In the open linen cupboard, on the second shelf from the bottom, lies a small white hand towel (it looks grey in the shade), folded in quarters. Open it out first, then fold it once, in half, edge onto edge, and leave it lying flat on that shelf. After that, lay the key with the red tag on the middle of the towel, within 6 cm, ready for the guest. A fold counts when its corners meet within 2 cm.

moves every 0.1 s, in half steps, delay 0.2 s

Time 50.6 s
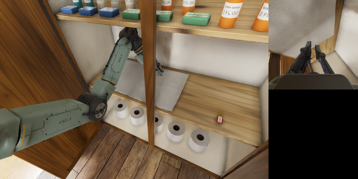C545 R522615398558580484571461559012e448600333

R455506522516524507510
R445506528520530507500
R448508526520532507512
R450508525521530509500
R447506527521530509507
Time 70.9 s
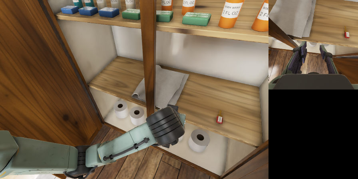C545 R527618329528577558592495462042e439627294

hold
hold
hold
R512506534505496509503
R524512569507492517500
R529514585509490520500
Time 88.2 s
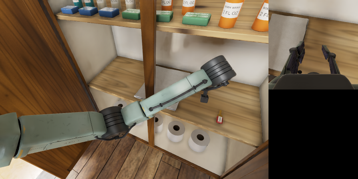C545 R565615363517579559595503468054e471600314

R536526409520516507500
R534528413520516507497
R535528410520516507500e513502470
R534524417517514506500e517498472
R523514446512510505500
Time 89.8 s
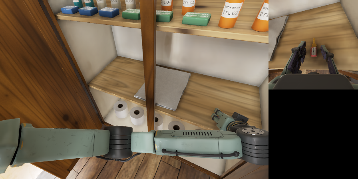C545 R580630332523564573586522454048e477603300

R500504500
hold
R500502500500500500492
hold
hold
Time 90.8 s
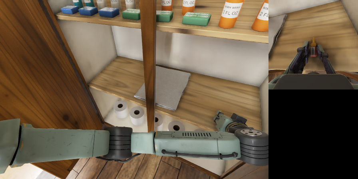C545 R580632333524564573586521453024e476603299

R500500500500500500490
hold
hold
hold
hold
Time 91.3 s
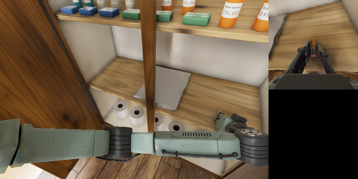C545 R580632333524564573586521453023e476603299

hold
R494482506500498500500
R487466514500494500500
R474460528500486500500
R461468542501478502500
R450474558501472502500
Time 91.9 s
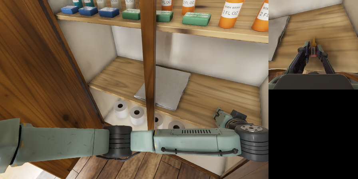C545 R578627335522564573587521456023e476603300

R439480571500466500500
R431484577500464500500
R432490574500466500500
R428494576501470502500
R431500573501474502500
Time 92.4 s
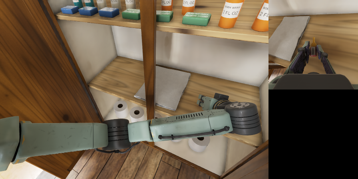C545 R563622351501564577596521481023e474602305

R427502575500474500500
R429504574500476500500
R432506572500478500500
R435506568501478502500
R447510557501482502500
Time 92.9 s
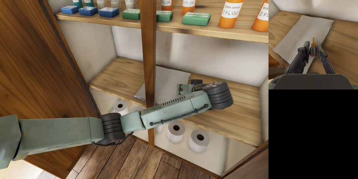C545 R544622371483564575598521504023e468604311

R459514546500488500500
R475520532500494500500
R488522523500496500500
R495524516
R496522514
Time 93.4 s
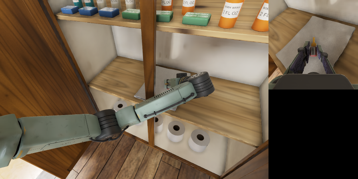C545 R533626383474565572596521515023e464605316

hold
R501504502
hold
R500500500
hold
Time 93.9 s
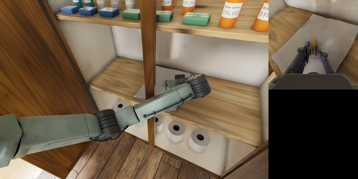C545 R533629386474564572596521516023e463605316

hold
R500500500500500500510
R500500500500500500503
R500500500500500500515
R502498499
R503492496500500500516
R501484490
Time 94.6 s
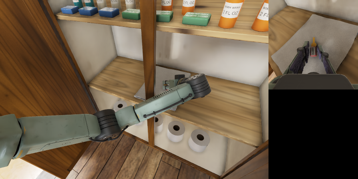C545 R532629386474564572596521516026e463606316

R502476483
R509468470499502498500
R513464458498502497507
R523466442496502493500
R530470431492500490510
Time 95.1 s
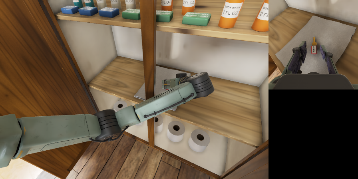C545 R533624382475565572597521515044e464605315

R537474418491502487500e521492484
R541478413490502485509e521496477
R543480408490502485500e529504450
R543480408488502486510e536508425
R543478408488504486500e535504419
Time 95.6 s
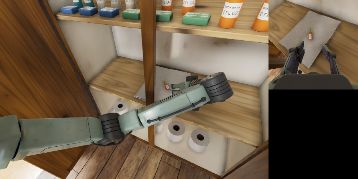C545 R542616363483572568599512512060e468605311

R540480416490504485500e531500428
R524488448e517500456
R508496482498500497500
R500500500
hold
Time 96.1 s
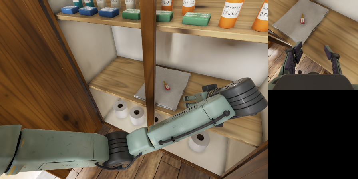C545 R552612341494579561600501509070e476606293

R500500500
hold
hold
hold
hold
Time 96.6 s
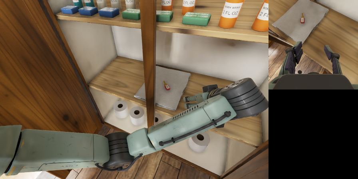C545 R552612341494579561600500509070e476606293

hold
hold
hold
hold
hold
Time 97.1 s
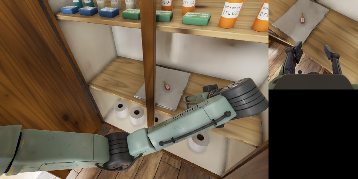C545 R552612341494579561600500509070e476606293

done
